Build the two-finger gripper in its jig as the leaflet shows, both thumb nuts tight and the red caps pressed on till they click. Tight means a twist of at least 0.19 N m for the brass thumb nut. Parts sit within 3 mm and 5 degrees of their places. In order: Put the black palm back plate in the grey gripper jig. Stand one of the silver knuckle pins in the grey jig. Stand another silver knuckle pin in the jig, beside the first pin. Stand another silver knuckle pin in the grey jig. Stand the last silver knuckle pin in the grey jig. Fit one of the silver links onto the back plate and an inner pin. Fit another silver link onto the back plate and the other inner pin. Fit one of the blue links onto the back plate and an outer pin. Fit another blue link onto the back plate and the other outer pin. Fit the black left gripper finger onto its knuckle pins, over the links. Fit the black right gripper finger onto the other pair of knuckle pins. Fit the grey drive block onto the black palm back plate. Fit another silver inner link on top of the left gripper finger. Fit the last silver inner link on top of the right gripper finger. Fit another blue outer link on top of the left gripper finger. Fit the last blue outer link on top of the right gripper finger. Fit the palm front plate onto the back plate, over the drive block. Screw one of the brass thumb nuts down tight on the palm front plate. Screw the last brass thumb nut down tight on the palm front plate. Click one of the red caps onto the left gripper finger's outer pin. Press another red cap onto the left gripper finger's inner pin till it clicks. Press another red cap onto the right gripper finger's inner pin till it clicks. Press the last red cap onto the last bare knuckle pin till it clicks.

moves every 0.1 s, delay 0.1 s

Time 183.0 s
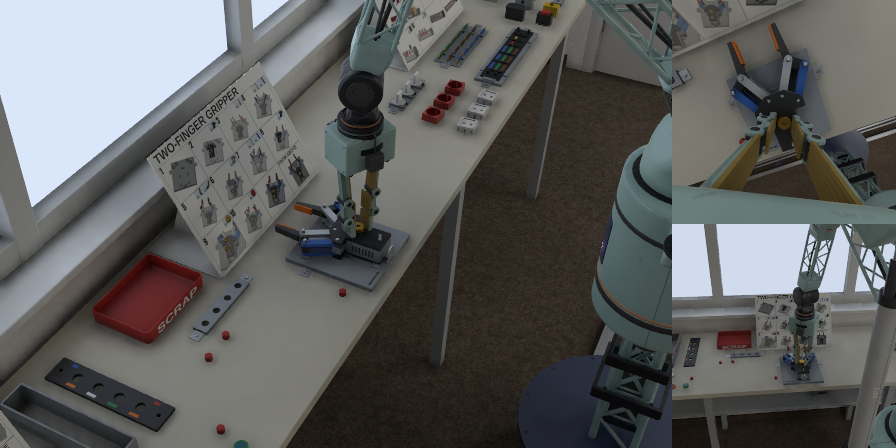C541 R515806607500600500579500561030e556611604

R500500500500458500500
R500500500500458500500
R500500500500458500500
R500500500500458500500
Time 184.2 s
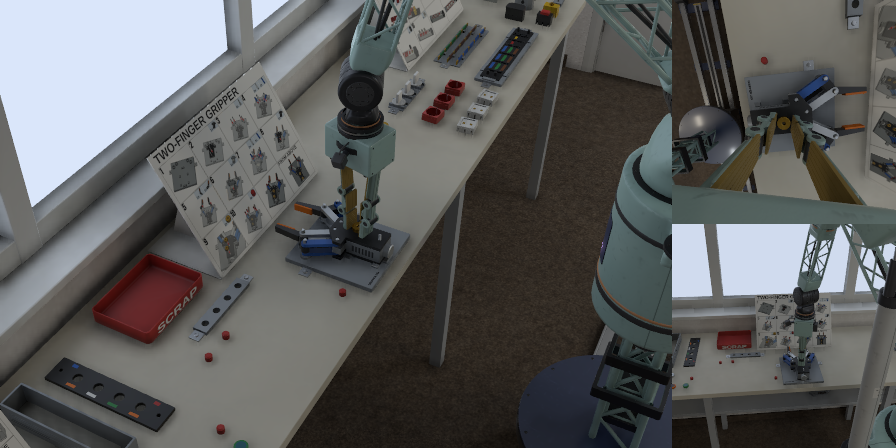C541 R515806607500600500421500561030e556611604

R500500500500458500500
R500500500500458500500
R500500500500458500500
R500500500500458500500
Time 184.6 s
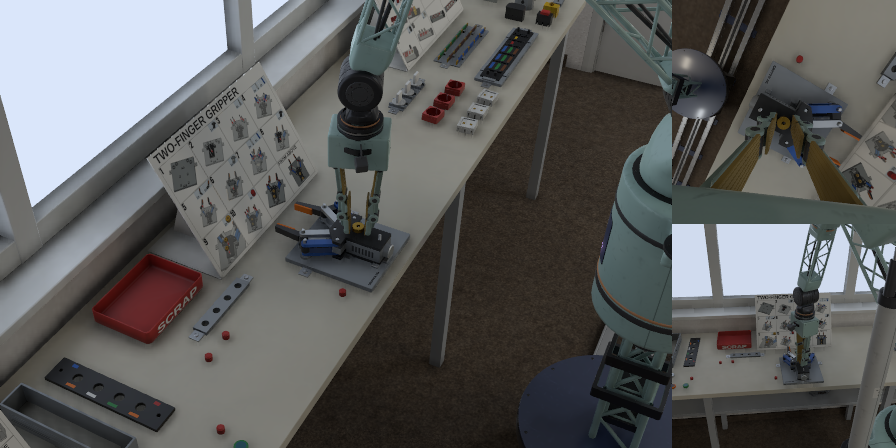C541 R515806607500600500400500505030e556611604

R500500500500458500500
R500500500500458500500
R500500500500458500500
R500500500500459500500
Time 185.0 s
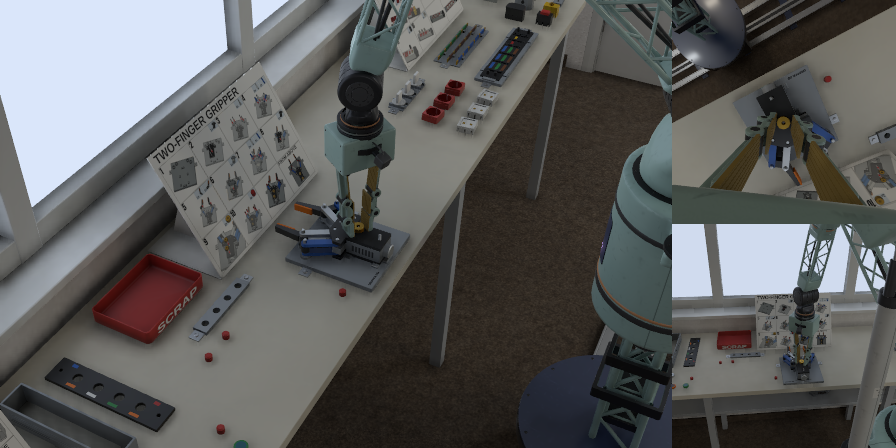C541 R515806607500600500415500447030e556611604

R500500500500463500500
R500500500500470500482
R500500500500482500500
R500500500500495500500
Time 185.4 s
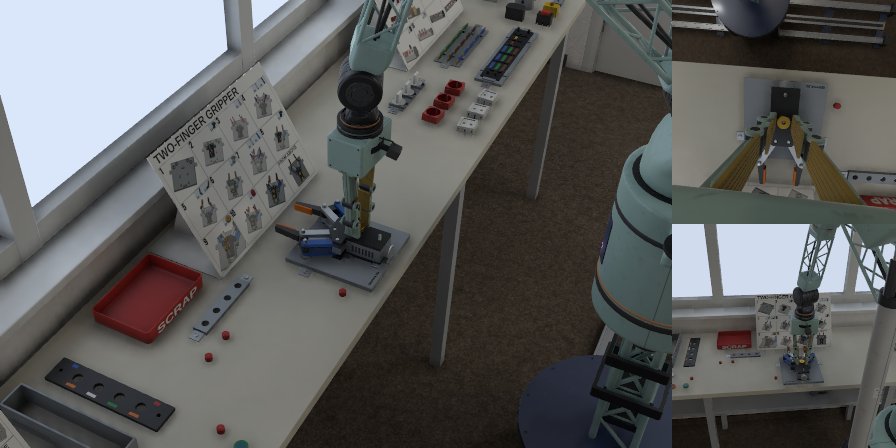C541 R515806607500600500450500413030e556611604

R500500500500511500500
R500500500500525500500
R500500500500535500500
R500500500500540500500
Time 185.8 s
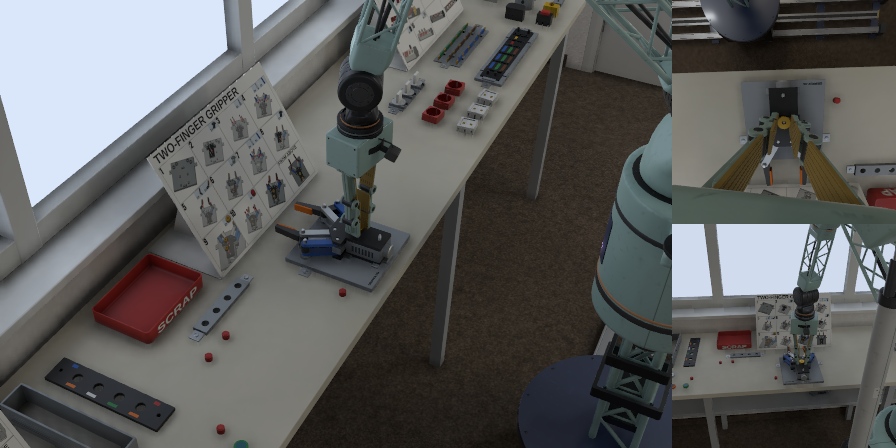C541 R516806607500600500434500425023e556611604

R500500500500542500500
R500500500500542500500
R499500500500542500500
R499500500500542500500
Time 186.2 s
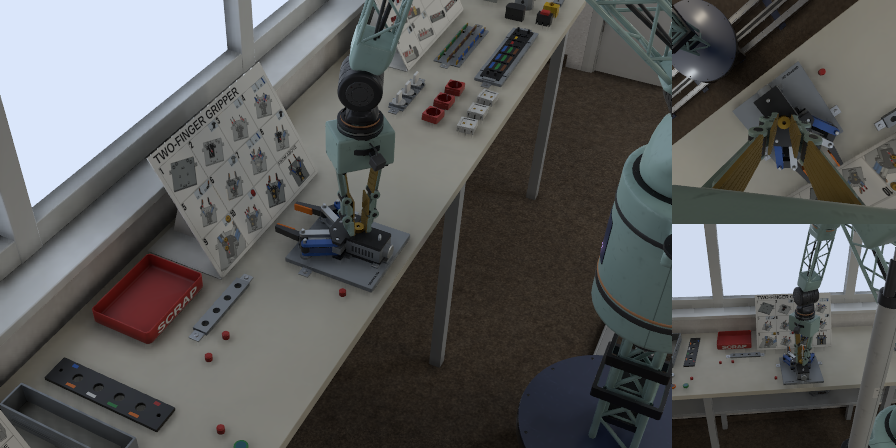C541 R516806607500600500403500476023e556611604

R499500500500542500500
R499500500500541500500
R499500500500541500500
R499500500500542500500
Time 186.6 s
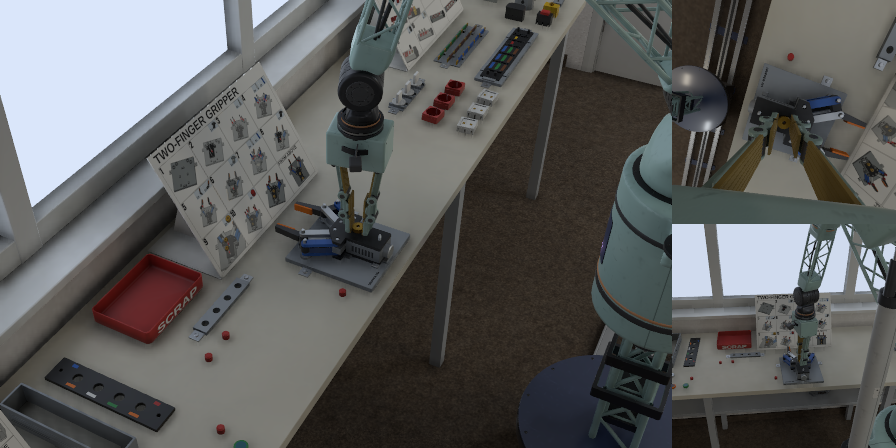C541 R516806607500600500407500536023e556611604

R499500500500542500500
R499499500500542500500
R499499500500542500500
R499499500500542500500
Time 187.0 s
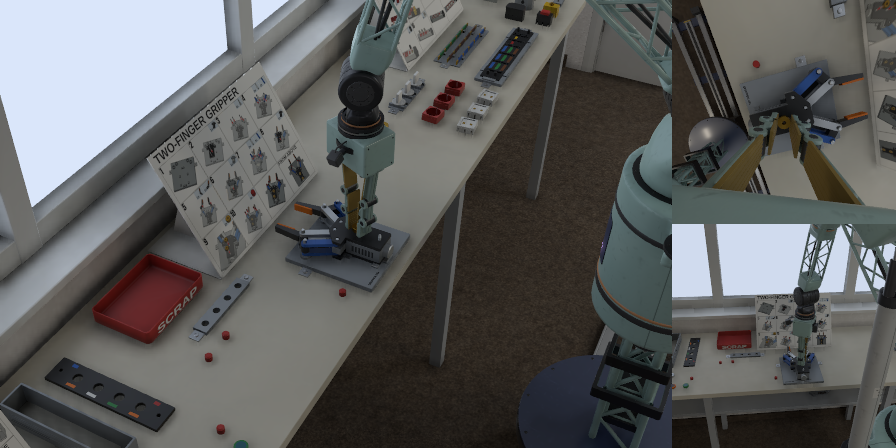C541 R516806607500600500444500583023e556611604

R499499500500542500500
R499499500500542500500
R499499500500542500500
R499499500500542500500
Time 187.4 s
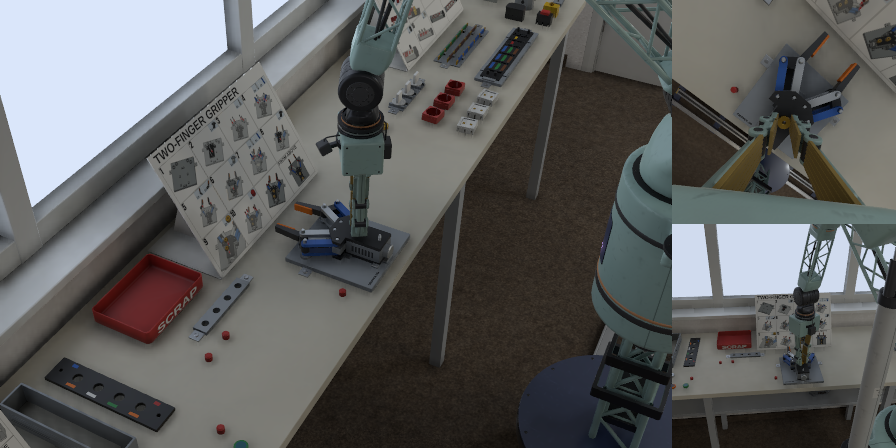C541 R516806607500600500501500600023e556611604

R499499500500542500500
R499499500500542500500
R499499500501542500500
R499499500501541500500
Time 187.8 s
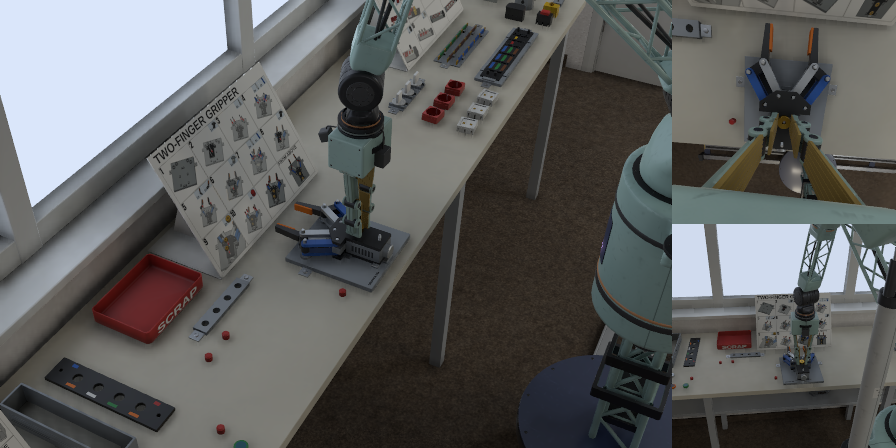C541 R516806607500600500558500581023e556611604

R499499500500541500500
R499499501500542500500
R499499501500542500500
R499499500501542500500
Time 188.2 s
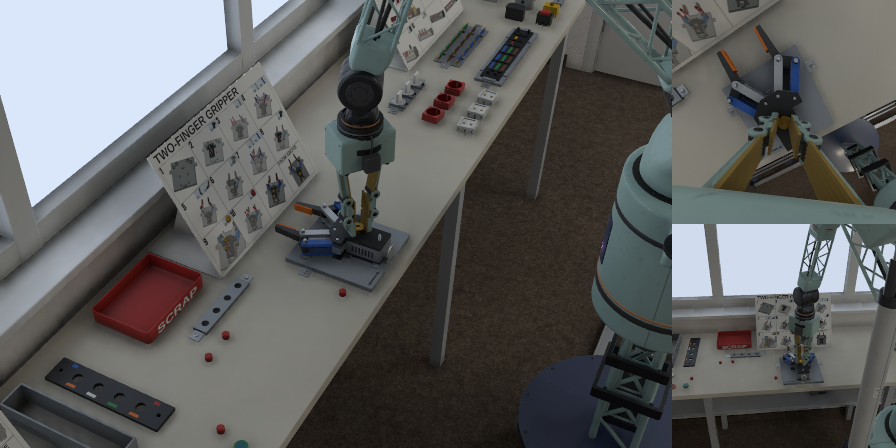C541 R516806607500600500594500534023e556611604

R499499500501542500500
R499499500500542500500
R499499501500542500500
R500499501500542500500
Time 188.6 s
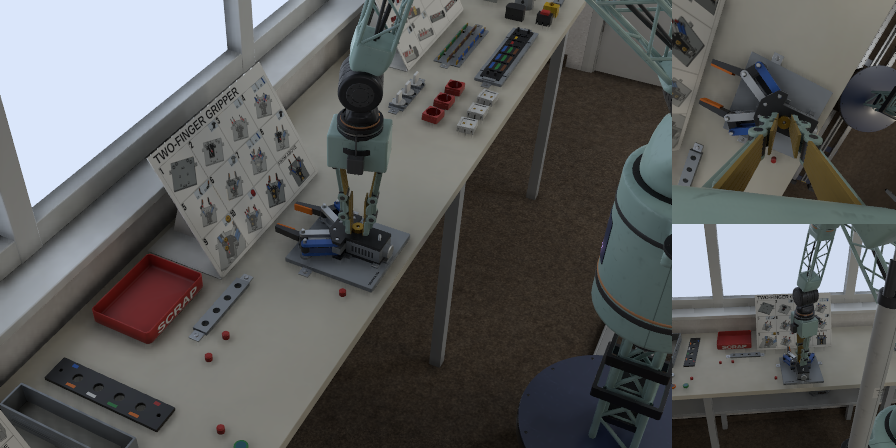C541 R516806607500600500597500474023e556611604

R500499500500542500500
R500499500500542500500
R500499500500541500500
R500499500500537500500
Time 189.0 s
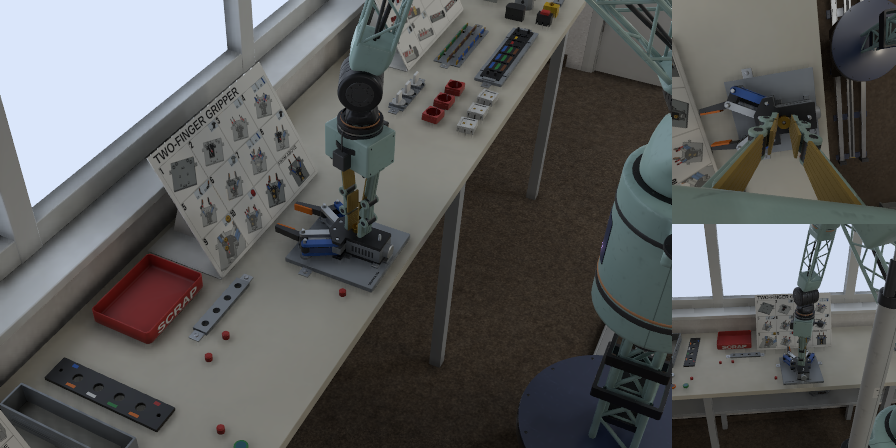C541 R516806607500600500565500424023e556611604

R500499500500531500510
R500499500500519500507
hold
hold
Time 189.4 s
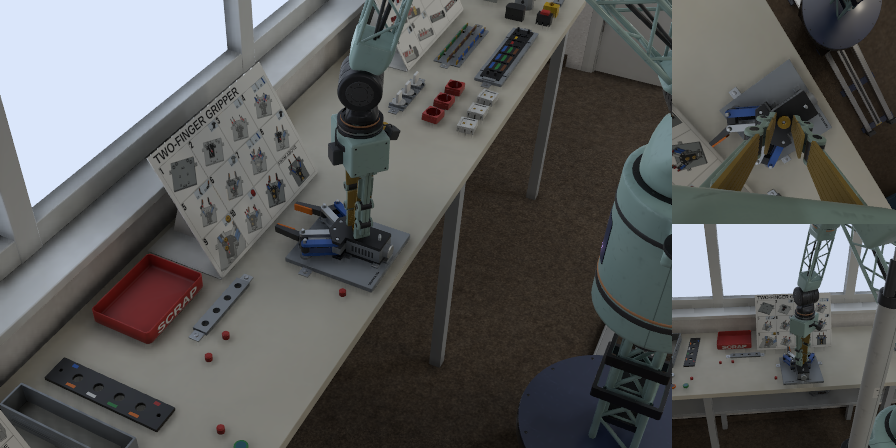C541 R515806607500600500532500405032e556611604

hold
hold
hold
R500500500500488500500
R500500500500475500500
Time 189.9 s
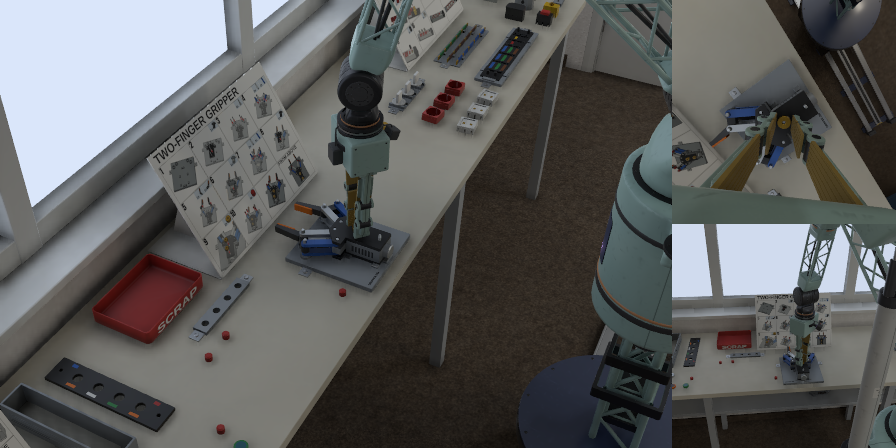C541 R515806607500600500534500406030e556611604

R500500500500465500500
R500500500500461500500
R500500500500458500500
R500500500500458500500
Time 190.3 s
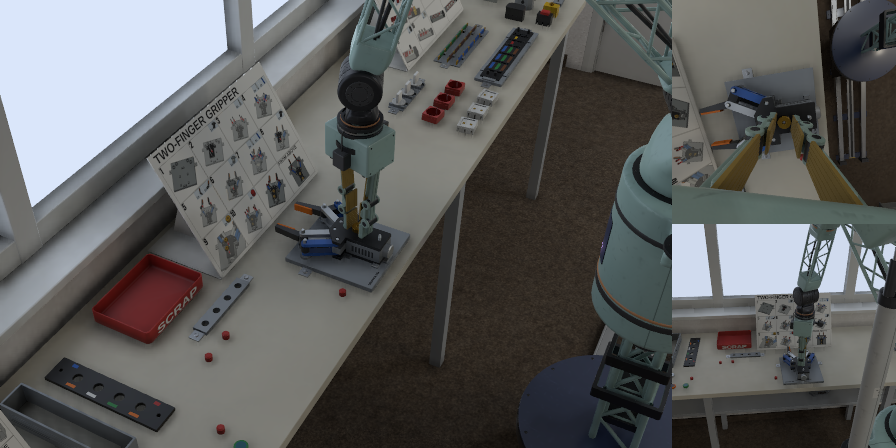C541 R515806607500600500575500434030e556611604

R500500500500458500500
R500500500500458500500
R500500500500458500500
R500500500500458500500
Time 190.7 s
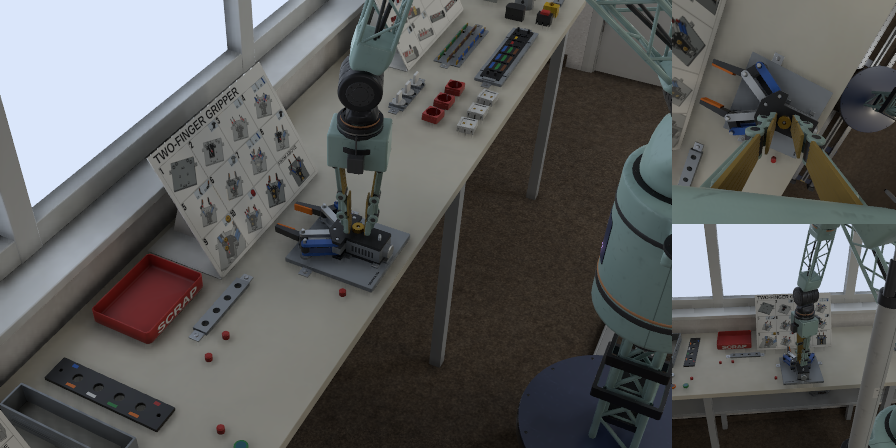C541 R515806607500600500599500490030e556611604

R500500500500458500500
R500500500500458500500
R500500500500458500500
R500500500500459500500
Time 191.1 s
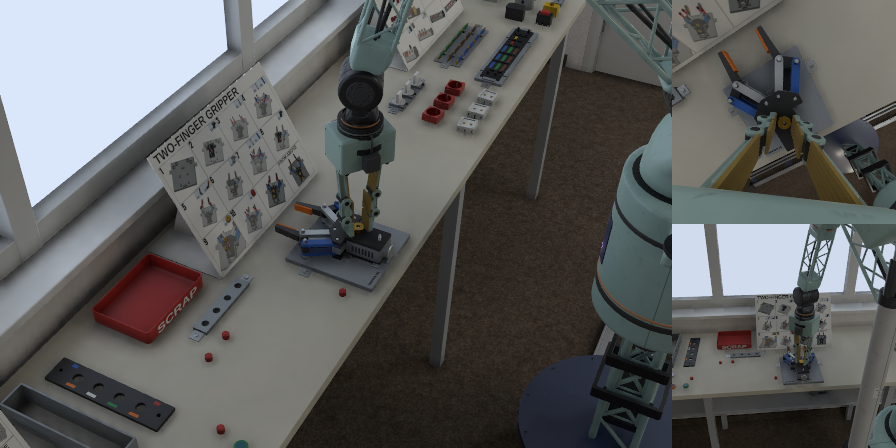C541 R515806607500600500587500548030e557611604

R500500500500459500500
R500500500500458500500
R500500500500458500500
R500500500500458500500
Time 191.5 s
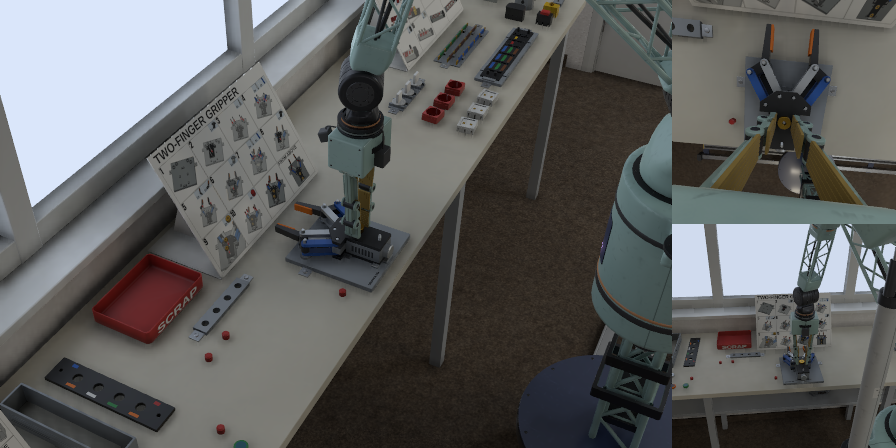C541 R515806607500600500544500590030e557611604

R500500500500458500500
R500500500500458500500
R500500500500458500500
R500500500500458500500
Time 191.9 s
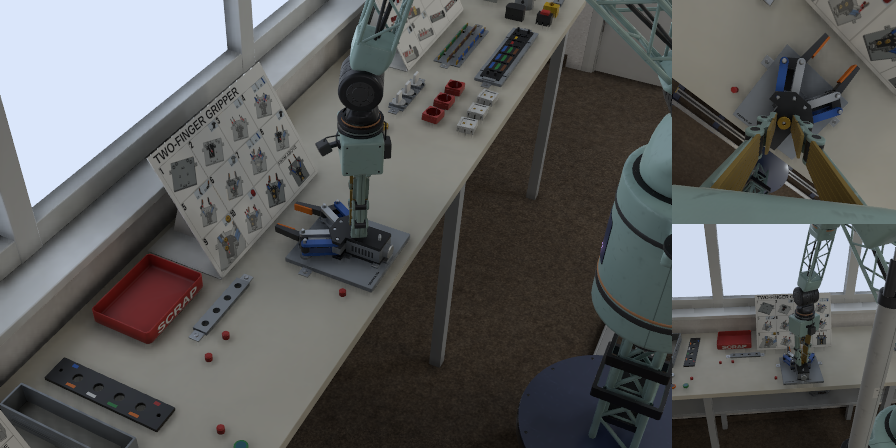C541 R515806607500600500485500599030e557611604

R500500500500458500500
R500500500500458500500
R500500500500459500500
R500500500500459500500
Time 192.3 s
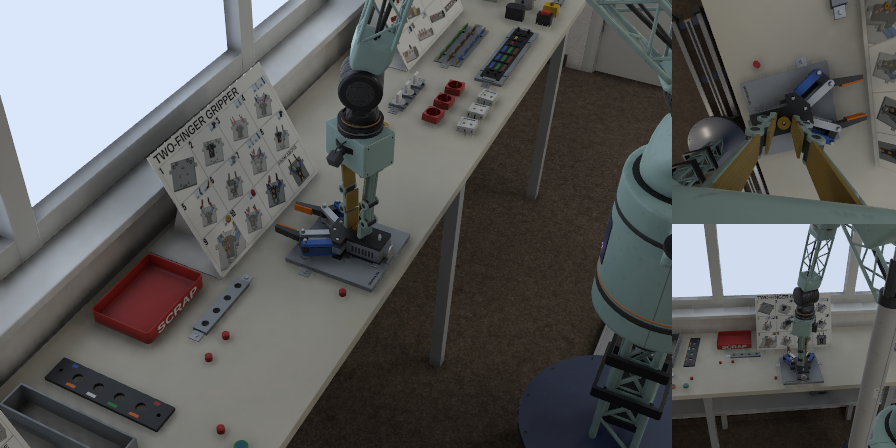C541 R515806607500600500431500573030e557611604

R500500500500458500500
R500500500500458500500
R500500500500458500500
R500500500500458500500
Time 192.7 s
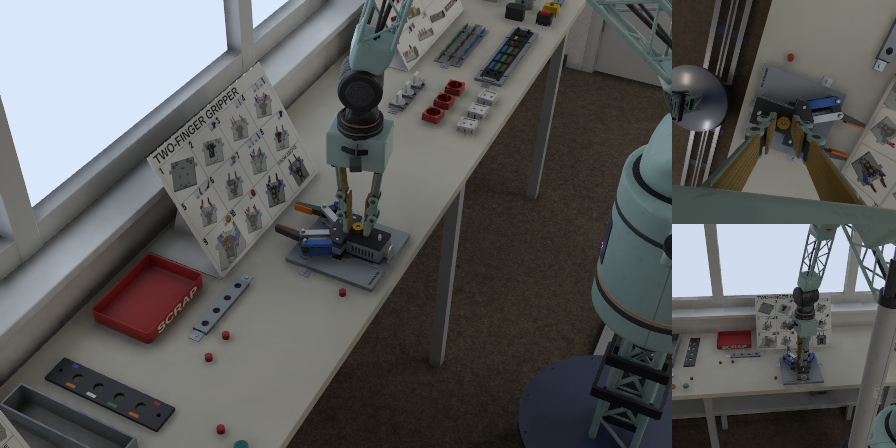C541 R515806607500600500402500521030e557611604

R500500500500458500500
R500500500500458500500
R500500500500458500500
R500500500500458500500
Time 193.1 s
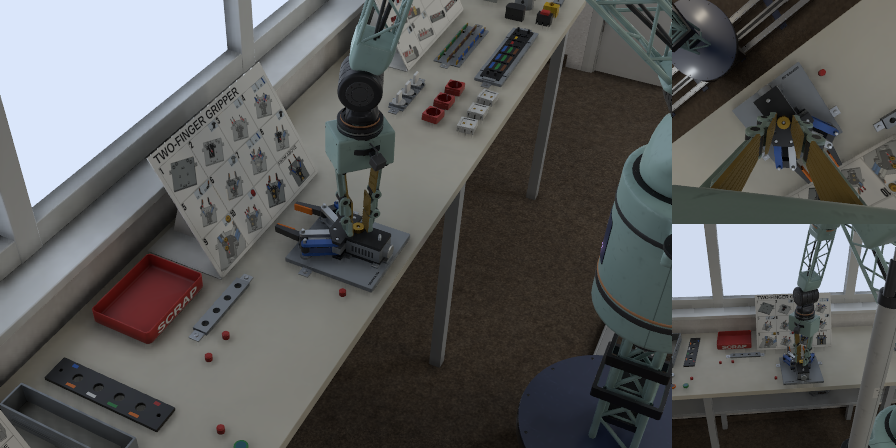C541 R515806607500600500408500461030e556611604

R500500500500459500500
R500500500500463500500
R500500500500470500482
R500500500500482500500
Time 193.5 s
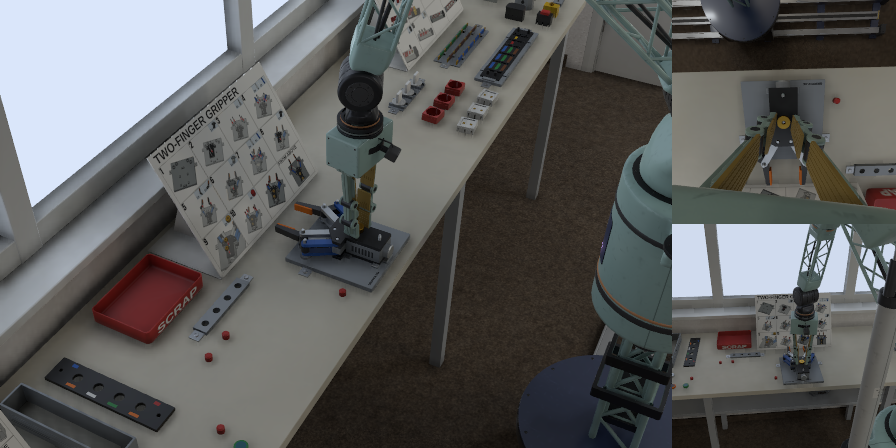C541 R515806607500600500443500418030e556611604

R500500500500495500500
R500500500500511500500
R500500500500525500500
R500500500500535500500
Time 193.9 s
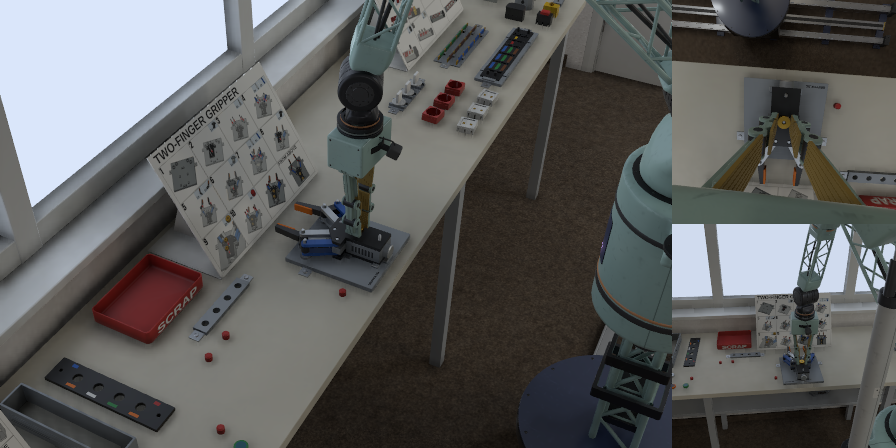C541 R515806607500600500443500418023e556611604

R500500500500540500500
R500500500500542500500
R500500500500542500500
R500500500500541500500
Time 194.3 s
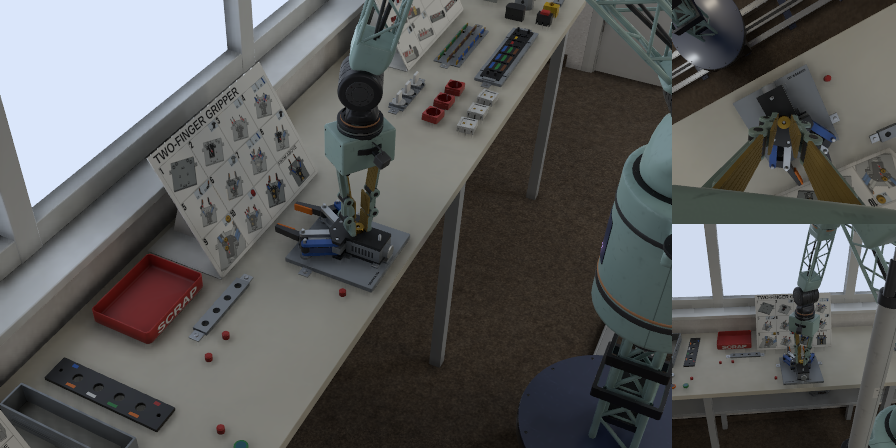C541 R516806607500600500407500462023e556611604

R500500500500542500500
R499500500500542500500
R499500500500542500500
R499500500500542500500
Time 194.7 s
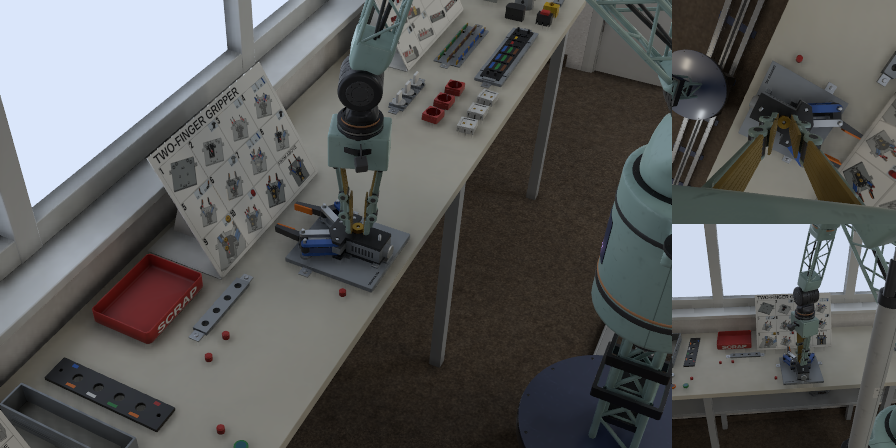C541 R516806607500600500402500521023e556611604

R499500500500542500500
R499500500500542500500
R499500500500542500500
R499500500500541500500
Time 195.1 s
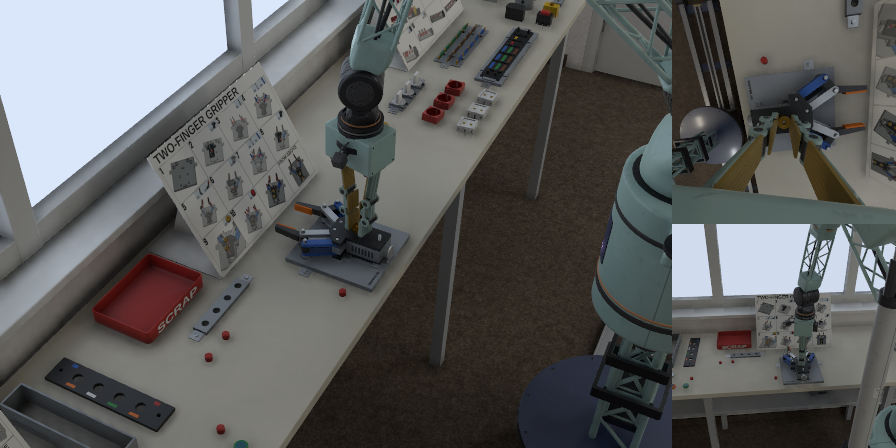C541 R516806607500600500432500573023e557611604

R499500500500542500500
R499500500500542500500
R499500500500542500500
R499500500500542500500
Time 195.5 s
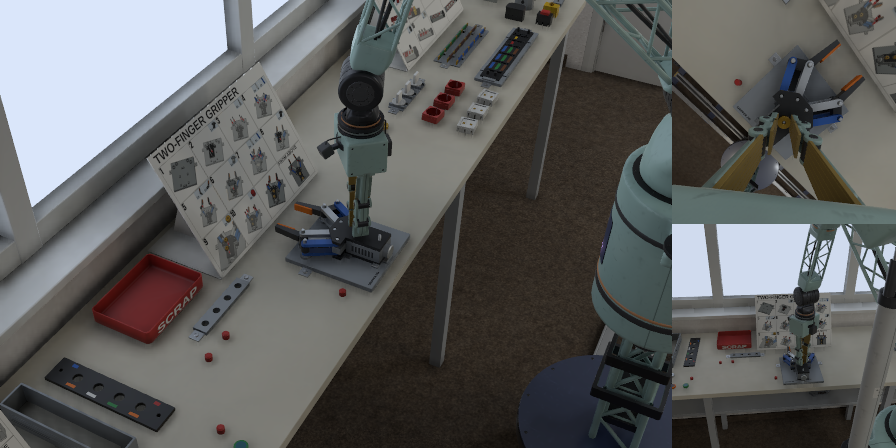C541 R516806607500600500486500599023e557611604

R499500500500542500500
R499500500500541500500
R499500500500541500500
R499500500500542500500
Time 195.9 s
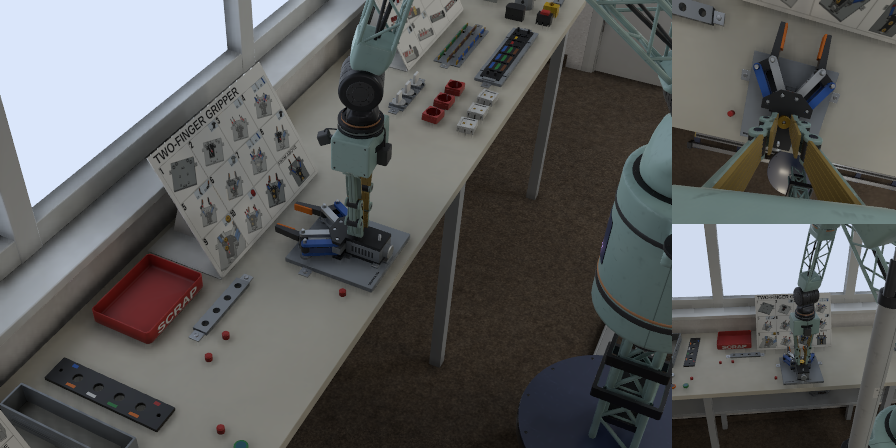C541 R516806607500600500545500589023e556611604

R499500500500542500500
R499500500500542500500
R499500500500542500500
R499500501500542500500
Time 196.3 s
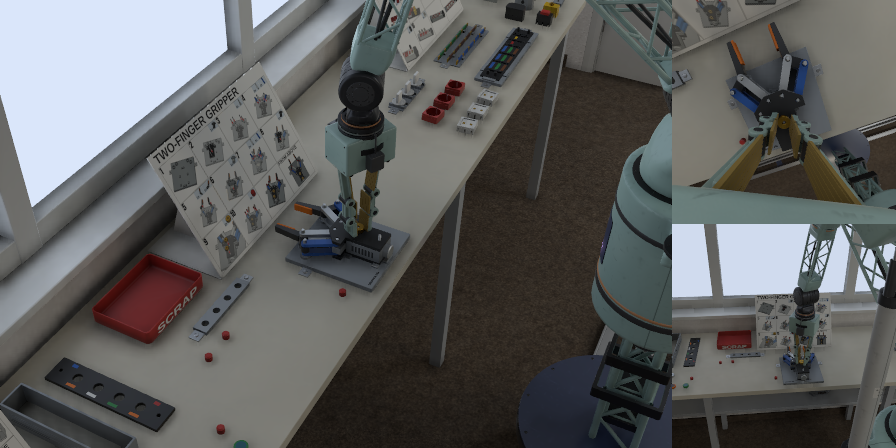C541 R516806607500600500588500548023e556611604

R499499501500542500500
R499499501500542500500
R499499500500541500500
R499499500500541500500
